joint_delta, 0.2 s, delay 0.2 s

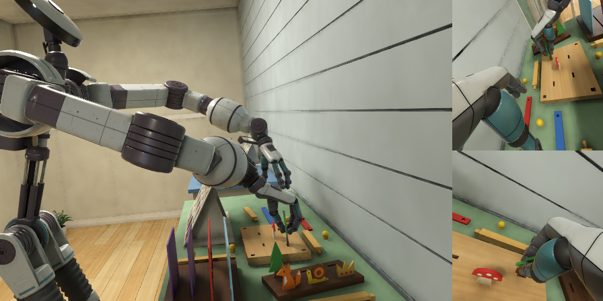R joints 85 32 -97 93 29 -65 93, 774 -65 847, 7 5 -100, 98 -20 6, 0, tips 23 49 154, 30 68 155, 6 71 154. L joints 108 44 -121 75 137 -38 -61, 798 256 934, 0 0 -100, -43 90 0, 119, tips 21 14 152, 30 -130 154, 6 -130 154. Torso joints 533. Base. Camera 555 -1224 1252, 4 99 -11, 100 -5 -9

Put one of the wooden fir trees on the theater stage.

R507505496495522525457499t503514496i500490496m500496498 Lt500500500i500500500m500500500 B500500500
